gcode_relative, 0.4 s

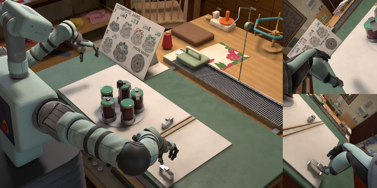R 390 -364 93, 0 0 -100, 100 1 0, 33, tips 13 16 105, 18 62 105, 3 62 105. L 508 340 176, 0 0 -100, -100 8 0, 72, tips 13 3 104, 18 -82 105, 4 -81 105. Base. Camera -345 -1130 1195, 50 62 -60, 77 -63 -1

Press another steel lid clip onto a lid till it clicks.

T1 G91 G1 X-1.4 Y-1.5 Z-4.4 A-0.2 B0.1 C-0.3 S33.2
T2 G91 G1 X0.1 Y0.0 Z-0.9 A0.0 B0.0 C0.0 S72.5
